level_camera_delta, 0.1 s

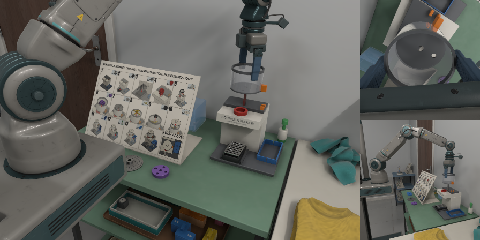R 214 286 861, 0 100 0, 14 0 -99, 100. Base. Camera 582, 0 47 88, 100 0 0

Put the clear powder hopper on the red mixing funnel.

R502501500500500500495 B500500500
